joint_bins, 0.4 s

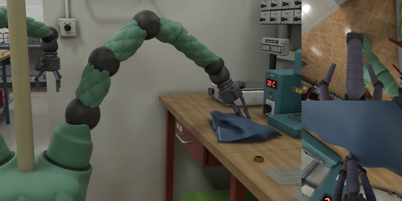R joints 71 3 17 84 -44 39 159, 133 -813 902, -20 -50 -85, 32 78 -53, 17. L joints -33 27 11 82 -18 73 40, 493 -49 974, 0 0 -100, 0 -100 0, 102. Torso joints 62. Camera -1183 -184 1269, 96 -18 -21, -18 -98 1

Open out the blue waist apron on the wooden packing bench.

127 128 130 129 125 128 132 14 128 128 128 128 128 128 128 255 128
